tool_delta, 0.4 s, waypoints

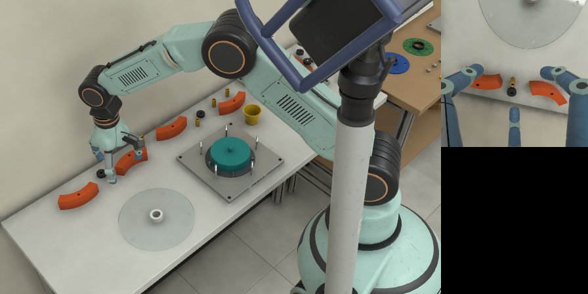R -258 993 896, 1 100 0, -87 0 -48, 90, tips 0 -58 147, 44 25 147, -44 25 147. Base. Camera 1932, 0 72 69, 100 -1 0

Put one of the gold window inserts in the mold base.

R483509513499500527468t500515500i483491500m516491500 B500500500
